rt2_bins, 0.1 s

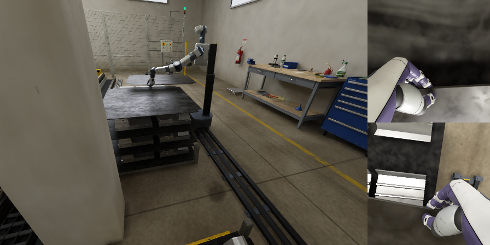R 612 -377 784, 14 83 -55, -1 -55 -83, 0, tips 14 45 122, 16 60 126, 4 59 126, -13 60 123, -28 74 109. L 724 368 781, 73 -47 -50, 40 -30 86, 0, tips 14 -42 122, 17 -57 126, 4 -57 126, -12 -58 123, -27 -76 109. Base. Camera -44 2361 1315, 11 -88 -47, -99 -15 4

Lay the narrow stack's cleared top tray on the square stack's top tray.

0 128 128 128 128 128 128 255 128 128 128 128 128 128 128 128 128 128 128 128 128 128 128 128 128 128 128 128 128 255 128 128 128 128 128 128 128 128 128 128 128 128 128 128 128 117 150 129
